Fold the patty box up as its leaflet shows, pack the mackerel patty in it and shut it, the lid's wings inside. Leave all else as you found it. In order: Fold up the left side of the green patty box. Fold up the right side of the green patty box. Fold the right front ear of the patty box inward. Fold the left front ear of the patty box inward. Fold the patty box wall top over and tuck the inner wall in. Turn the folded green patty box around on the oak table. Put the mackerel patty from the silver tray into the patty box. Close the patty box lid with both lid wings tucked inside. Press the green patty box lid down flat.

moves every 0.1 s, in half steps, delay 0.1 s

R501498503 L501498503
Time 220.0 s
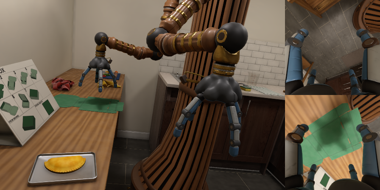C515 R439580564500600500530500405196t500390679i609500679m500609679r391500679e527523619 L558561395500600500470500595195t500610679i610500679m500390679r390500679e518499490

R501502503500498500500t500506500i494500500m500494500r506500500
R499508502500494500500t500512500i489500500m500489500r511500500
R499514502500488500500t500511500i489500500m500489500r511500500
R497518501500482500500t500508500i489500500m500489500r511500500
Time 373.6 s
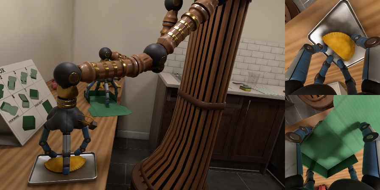C515 R443602577499600501416500446178t500400679i616500677m501598680r368498669e533546628 L443604409499600504535504406079t500591679i537500679m500492677r462500679e516516481

R487502505498462499500
R487502505496462498500
R489500506496464498500
R491502507498464499500
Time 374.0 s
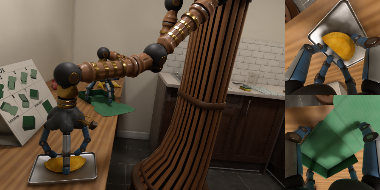C515 R439602578499600501434500425178t500400679i616500677m501598680r368498669e531546628 L443604409499600504535504406079t500591679i537500679m500492677r462500679e516516481

R491502507498462499500
R489502506498462499500
R487502505499464497500
R485500505499464497500
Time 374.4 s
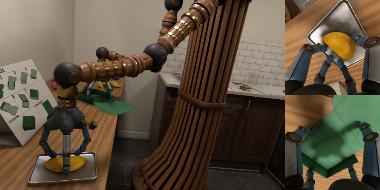C515 R437602579498600501457500410178t500400679i616500677m501598680r368498669e529546628 L443604409499600504535504406079t500591679i537500679m500492677r462500679e516516481

R485500505499462497500
R487500505499462497500
R488500504499464497500
R488502504499468497500t501508502m497490502
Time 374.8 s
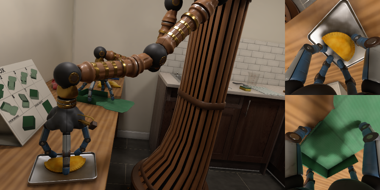C515 R433602580498600500484500401178t500400679i616500677m501598680r368498669e526545628 L443604409499600504535504406079t500591679i537500679m500492677r462500679e516516481

R490502504499470497500
R492500503501476498500
R495500502501482498500
R499500502499490497500
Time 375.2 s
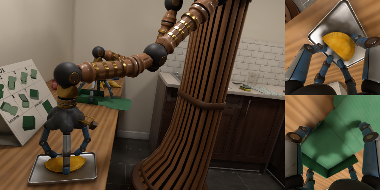C515 R431602580498600500501500400178t500401680i616500677m500598680r368499669e525545628 L443604409499600504535504406079t500591679i537500679m500492677r462500679e516516481

R501500503
hold
hold
L502498501t500501500
L503502499
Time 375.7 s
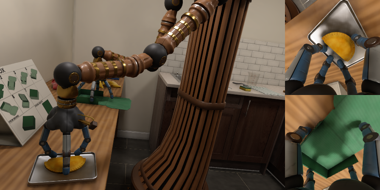C515 R431602580498600500503500400178t500401680i616500677m501598680r368499669e524545628 L443604409499600504535504406079t500591679i537500679m500492677r462500679e516516481

L503502499
L502502501
L501502503
L502502505
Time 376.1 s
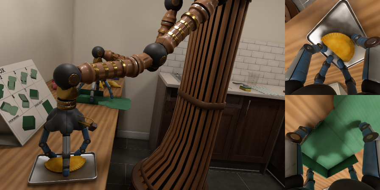C515 R431602580498600500503500400178t500401680i616500677m501598680r368499669e524545628 L443605408499600504535504406080t500592679i537500679m500492677r462500679e516516480

hold
L503500503
Lt500502500
L502502501
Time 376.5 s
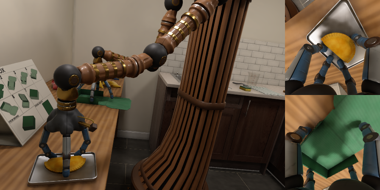C515 R431602580498600500503500400178t500401680i616500677m501598680r368499669e525545628 L444606409499600504535504406080t500592679i537500679m500492677r462500679e516516480

R501498503500500500500 L501498503t500504499
L503496503t500504499
Lt500504499
Lt500499500
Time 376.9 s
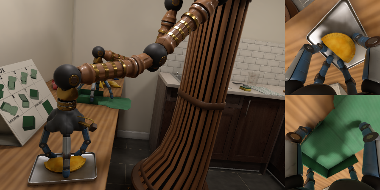C515 R431602580498600500503500400178t500401680i616500677m501598680r369499669e525545628 L444606409499600503535504406084t500596678i537500679m500492677r462500679e516516481

Rt501507501m496490501 Lt500497501
Lt500496501
Lt500488502
R502500501 Lt500488502
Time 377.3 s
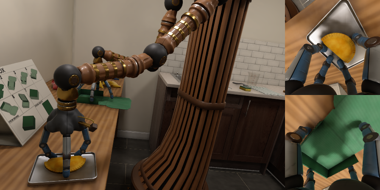C515 R431602580498600500503500400178t500401680i616500677m501598679r369499669e525545628 L444606409499600504535504406081t500593679i537500679m500492677r462500679e516516480

Lt500488501
Lt500487501
Lt500487500
Lt500487500
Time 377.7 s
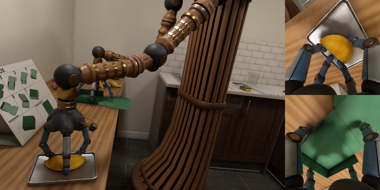C515 R431602580498600500503500400178t500401680i616500677m500598679r369499669e525545628 L444605408499600503535503406068t500580681i537499679m500492677r462498679e516516481

Lt500487500i500502500r501503499
Lt500487500i500505500r501505499
Lt500487499r501505499
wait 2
Rt501504501m498494501r498500499 L501496503
Rt500501500m500499500r499500500 L501492503
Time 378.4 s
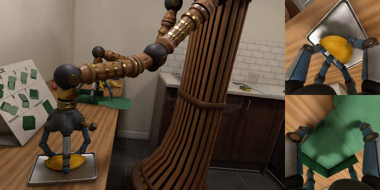C515 R431602580498600500503500400178t500401680i616500677m500598679r369499669e525545628 L444606409499600503535503406066t500578680i537498679m500492677r463497678e516516481

Rt500499500m500501500 L502488501
Rt500498500m500501500r500500499 L504488502
Rt500498500m500502500r501500501 L504488502t500492500i500503500r500503501
Rt500498501m500502501 L502488501t500492499r500504501
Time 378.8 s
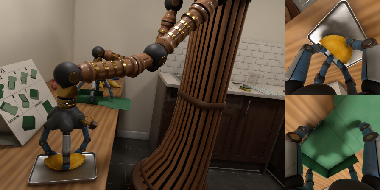C515 R431602580498600500503500400182t500399679i616500677m501600679r368499668e524545628 L444604409499600503535503406058t500570680i537500679m500492677r463499678e516517481

Rt500496500i511500494m500509500r496500497 L502490501t500492499r501504501
Rt500495500i519500489r492500494 L502492501i500500499r501501500
Rt500495499i520500488r494501495 L501494503i500499500r501499500
Ri518500488 L501498503r500497499
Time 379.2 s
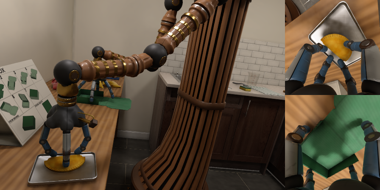C515 R431602580498600500503500400194t500395680i625500672m501608679r366499668e524545628 L444602408499600504535504406050t500562679i537501679m500492677r463502679e516517481

Rt500498499r495501496
Rt500499500i508500494r493500495 Lr499499500
Rt500499500 Lt500497500
Ri502500498r494500495 Lt500497499
